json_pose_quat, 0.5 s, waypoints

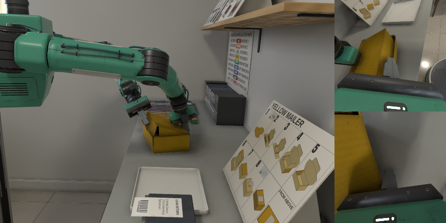R 707 1 33, 30 -1 -95, 95 -1 30, 0. L 520 17 94, 26 -78 -58, -90 1 -43, 0. Base. Camera 278 -1143 457, 27 93 -25, 96 -27 3
{"right": {"position": [0.707, 0.001, 0.033], "rotation": [0.110, 0.703, 0.694, 0.106], "gripper": 0.000}, "left": {"position": [0.520, 0.017, 0.094], "rotation": [0.158, 0.553, -0.694, 0.433], "gripper": 0.000}, "base": [0.000, 0.000, 0.000]}

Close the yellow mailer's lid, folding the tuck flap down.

{"right": {"position": [0.712, 0.002, 0.027], "rotation": [0.123, 0.699, 0.695, 0.118]}, "left": {"position": [0.514, 0.018, 0.102], "rotation": [0.156, 0.555, -0.694, 0.431]}}
